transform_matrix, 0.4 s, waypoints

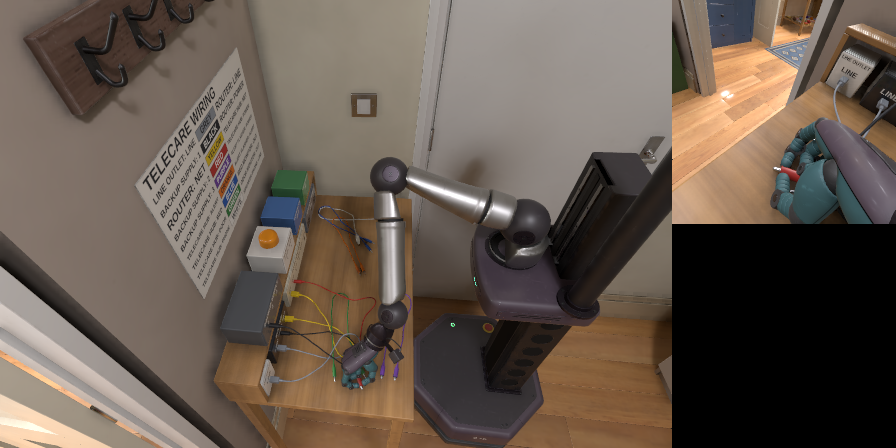R 445 321 798, -13 34 -93, 93 36 0, 0, tips 17 34 107, 19 56 108, 6 43 66, -10 39 59, -21 39 53. Base. Camera 394 685 1845, 14 -67 -73, -99 -13 -6
matrix: -0.332 0.935 -0.127 0.445 0.873 0.355 0.335 0.321 0.358 0.000 -0.934 0.798; gripper: 0.000; thumb: 0.017 0.034 0.107; index: 0.019 0.056 0.108; middle: 0.006 0.043 0.066; ring: -0.010 0.039 0.059; little: -0.021 0.039 0.053
base: 0.000 0.000 0.000

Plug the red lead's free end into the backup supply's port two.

matrix: -0.331 0.935 -0.126 0.444 0.873 0.355 0.335 0.323 0.358 0.001 -0.934 0.798; gripper: 0.009; thumb: 0.018 0.030 0.107; index: 0.018 0.064 0.107; middle: 0.006 0.043 0.071; ring: -0.010 0.041 0.064; little: -0.021 0.039 0.058
